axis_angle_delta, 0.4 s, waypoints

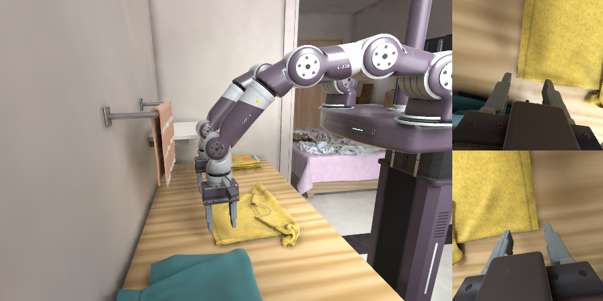R 585 -124 840, -1 0 -100, 100 5 -1, 54. L 571 120 840, -2 0 -100, -100 -5 2, 54. Base. Camera 636 711 1212, -13 -96 -26, -99 15 -3

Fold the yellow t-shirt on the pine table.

right position: 1.0 0.3 -4.5; rotation: 0.18 -0.94 0.28 0.6
left position: 0.8 -0.3 -4.4; rotation: 0.10 -0.80 0.58 0.8
base: 0.0 0.0 0.0
